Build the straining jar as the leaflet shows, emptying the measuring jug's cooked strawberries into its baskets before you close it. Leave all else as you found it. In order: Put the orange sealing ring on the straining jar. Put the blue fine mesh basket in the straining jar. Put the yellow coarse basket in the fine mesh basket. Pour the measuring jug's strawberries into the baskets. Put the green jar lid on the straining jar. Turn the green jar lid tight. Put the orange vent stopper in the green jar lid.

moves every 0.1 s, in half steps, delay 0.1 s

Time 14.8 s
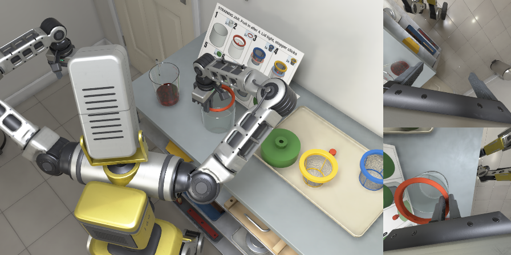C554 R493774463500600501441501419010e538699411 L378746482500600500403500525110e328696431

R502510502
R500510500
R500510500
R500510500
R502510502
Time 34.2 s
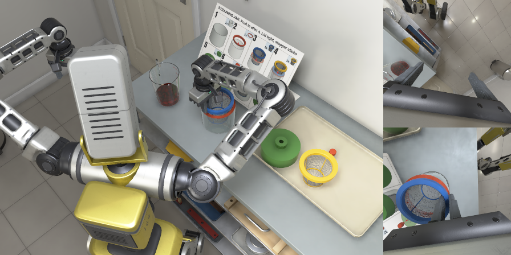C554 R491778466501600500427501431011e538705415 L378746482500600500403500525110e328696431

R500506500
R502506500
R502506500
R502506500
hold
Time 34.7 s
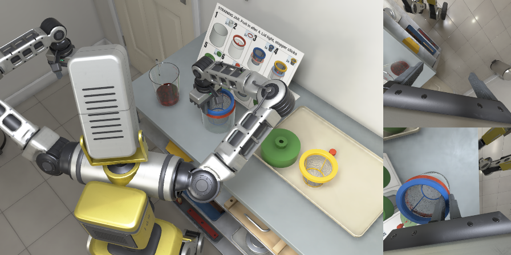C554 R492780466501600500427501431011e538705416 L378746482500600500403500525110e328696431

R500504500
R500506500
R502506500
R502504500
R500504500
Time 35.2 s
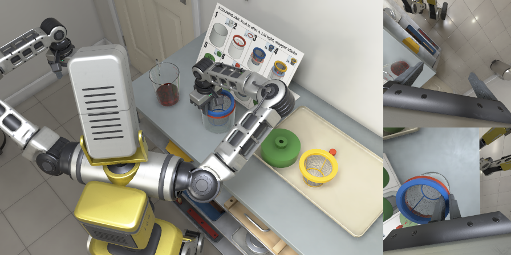C554 R492781466501600500427501431011e539706416 L378746482500600500403500525110e328696431

R500504500
R500500500
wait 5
R500500500500500500519
hold
hold
hold
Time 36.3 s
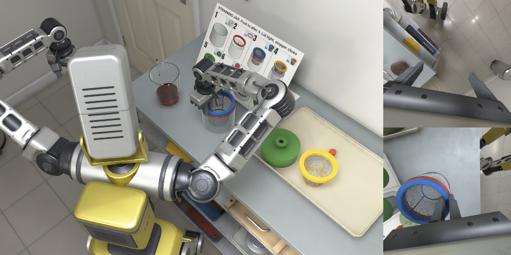C554 R492781466501600500427501431011e539706416 L378746482500600500403500525110e328696431

hold
hold
hold
hold
R498486500
R498470500
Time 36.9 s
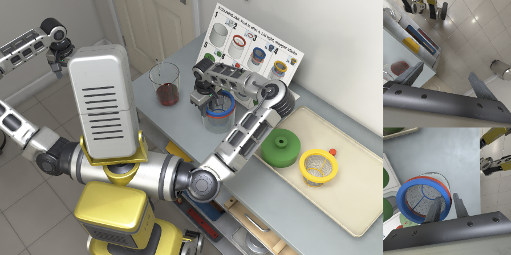C554 R492781466501600500427501431030e539706416 L378746482500600500403500525110e328696431

R500454498
R507448492
R521456479
R536470464
R555486453
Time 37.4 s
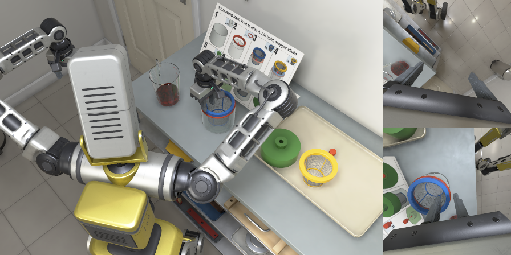C554 R494771464501600500427501431030e540702411 L378746482500600500403500525110e328696431

R566494448500500500503
R570498446e551526427
R568496446e549532425
R568496446
R566498446498498500500
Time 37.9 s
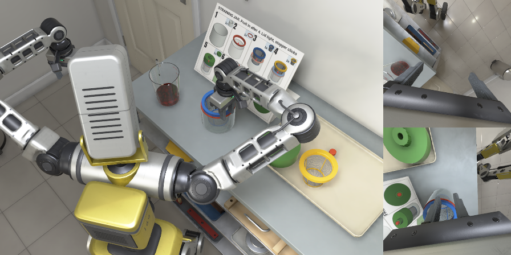C554 R510768450501600501427501431030e553706393 L378746482500600500403500525110e328696431

R566500444
R566500442
R566500442
R566502444
R570502446500500500503
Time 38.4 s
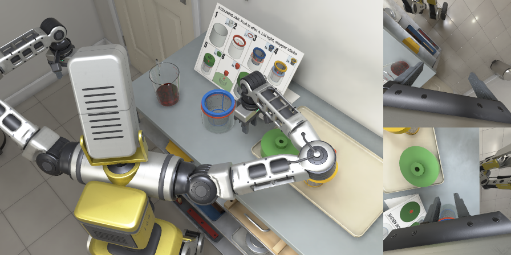C554 R528768435500600501428501431033e561718371 L378746482500600500403500525110e328696431

R572500445
R572498443
R570496444
R559498452
R549502457e490540471
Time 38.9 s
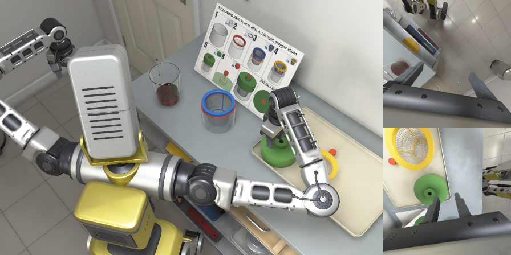C554 R547768420500600501428500430036e561738354 L378746482500600500403500525110e328696431

R545502461e488520463
R549502457e487506461
R555502453498500498503e485500457
R559506452e483504457
R561508454500500500500e483506461
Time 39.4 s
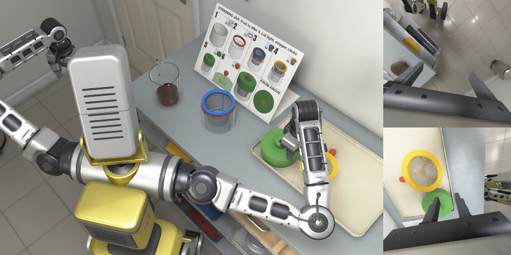C554 R560769408500600500428500430039e558745343 L378746482500600500403500525110e328697431

R550522463e484514469
R532540476e485526477
R517546487e489532489
R509540493e491528491
R504526496
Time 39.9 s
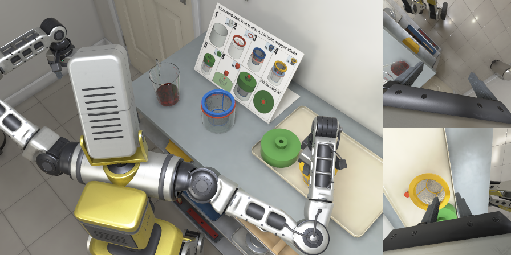C554 R571776400500600500428500430039e553750336 L378746482500600500403500525110e328696431

R502510498
hold
hold
R500506500
R498512502500500500497
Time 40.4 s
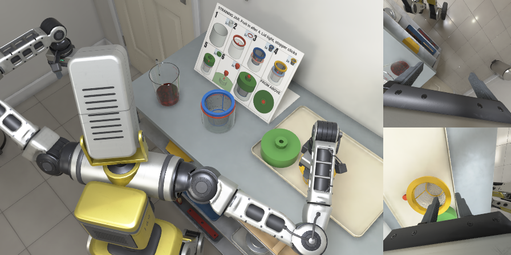C554 R572780399500600500428500430039e553751335 L378746482500600500403500525110e328696431

R498518502
R500522502
R500524502
R498524502500502498500
R498520502
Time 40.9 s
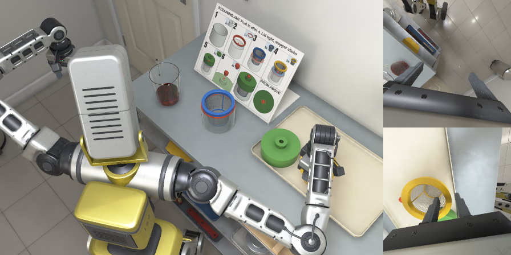C554 R572785400500600500428500431036e552752334 L378746482500600500403500525110e328696431

R500514502
R500508500500500500497
R500504498500500500497
R500500500
hold
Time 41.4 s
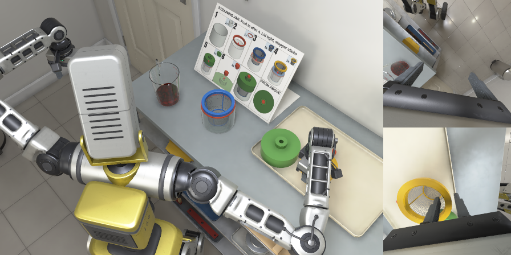C554 R571788400501600500428501431033e551753334 L378746482500600500403500525110e328696431

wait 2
R500500500500500500492
hold
R500500500500500500492
hold
R500500500500500500493
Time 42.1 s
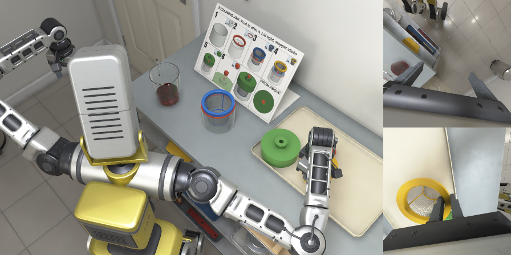C554 R571787400501600500428501431017e551753334 L378746482500600500403500525110e328696431

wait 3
R500500500500500500493
hold
hold
R500488502
R500476502
R500462504
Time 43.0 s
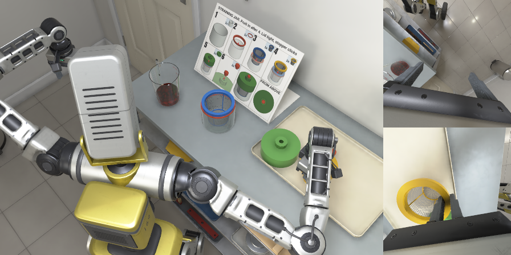C554 R571787400501600500427501431015e552753334 L378746482500600500403500525110e328696431

R500452506500498502500
R495448512
R491446517
R482448527e518468527
R474452536e518460527
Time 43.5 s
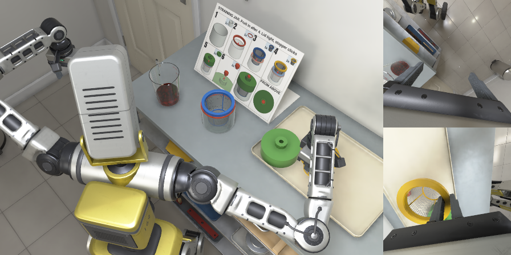C554 R570774402500600500428500431015e555749339 L378746482500600500403500525110e328696431

R467460540e518462533
R463468540502500500500e514470531
R459476541e514476535
R457480543e511476539
R453484539e512476537
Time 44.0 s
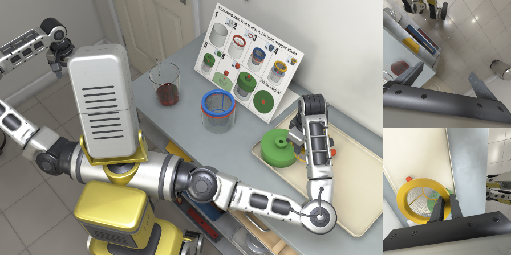C554 R562764413500600501428501431015e559740348 L378746482500600500403500525110e328696431

R451482537
R450486537
R449486539
R449484539
R449482541e499452542
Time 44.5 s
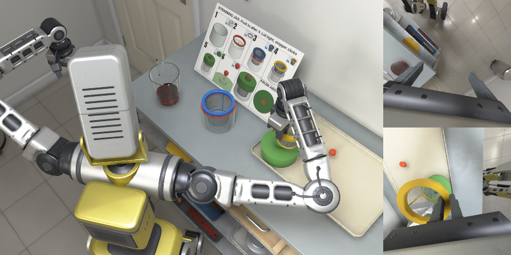C554 R548760423500600500428500431015e562733358 L378746482500600500403500525110e328696431

R449484539
R453482537
R452482533
R452478533
R448480533
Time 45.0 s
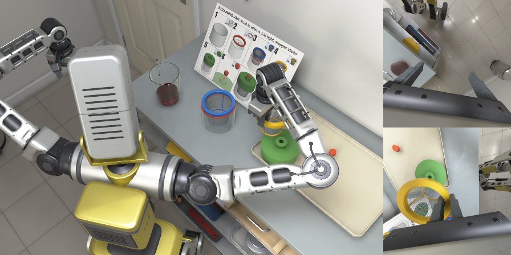C554 R535755433500600500428500431015e561721369 L378746482500600500403500525110e328696431

R446482533
R448482535
R450482537
R450490537
R449498539e479474551
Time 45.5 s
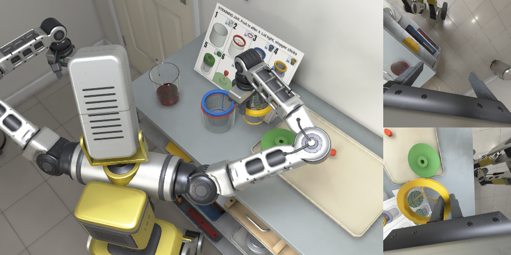C554 R521750442500600500428500431015e557709382 L378746482500600500403500525110e328696431

R451502541e479480553
R453502541
R453504539
R451504539
R449504541
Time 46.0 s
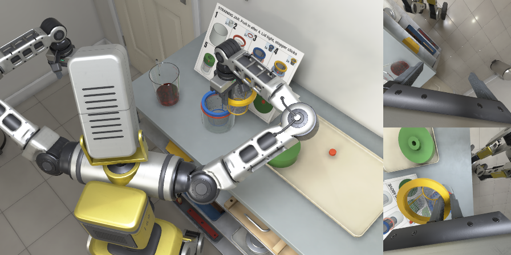C554 R508751453500600500428500431015e550703395 L378746482500600500403500525110e328696431

R451504541
R455506539
R460506533
R468504524e478500531
R479500517
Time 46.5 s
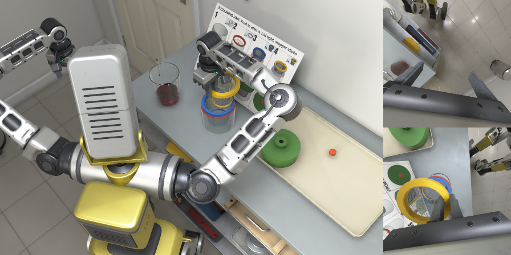C554 R495752463500600500428500431015e540699408 L378746482500600500403500525110e328696431

R490500507
hold
hold
hold
R500506502
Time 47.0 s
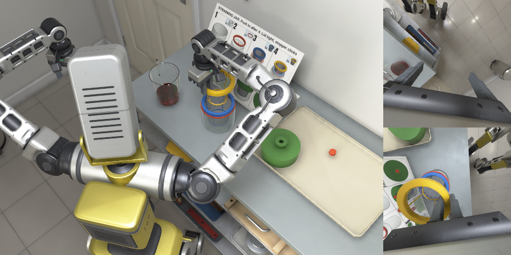C554 R492752465500600501428500431015e538699410 L378746482500600500403500525110e328696431

R500514502
R500522502
R500526502
R500532502
R500538502
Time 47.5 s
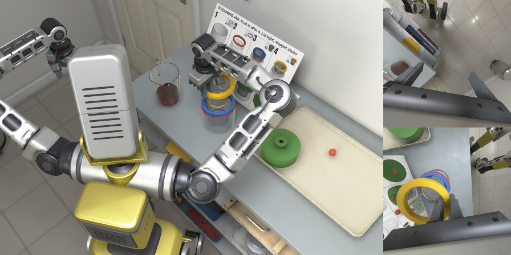C554 R492757466500600501428501431015e539700411 L378746482500600500403500525110e328696431

R502540502
R502538504
R498538502
R496536500
R498532500
